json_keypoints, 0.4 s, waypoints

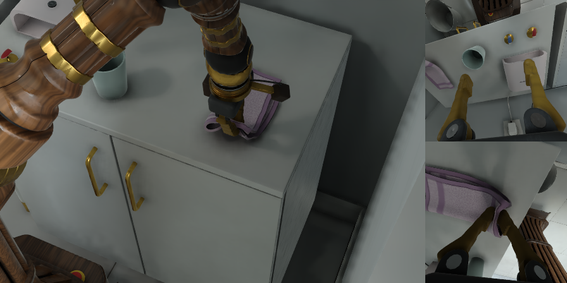R 402 -424 50, 10 -1 -99, -99 2 -10, 6. L 423 -79 210, 0 0 -100, 0 100 0, 100. Camera -227 -678 962, 52 24 -82, 41 -91 -2
{"right": {"points": [389.6, -423.3, 169.3, 414.7, -424.4, 51.2, 388.5, -423.9, 48.6]}, "left": {"points": [423.3, -79.6, 329.9, 423.2, -19.5, 210.0, 423.2, -139.5, 209.9]}}

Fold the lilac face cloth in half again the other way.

{"right": {"points": [471.2, -423.7, 202.8, 478.1, -424.3, 82.2, 450.7, -423.9, 83.8]}, "left": {"points": [423.3, -79.4, 329.9, 423.4, -19.4, 209.9, 423.4, -139.4, 209.9]}}
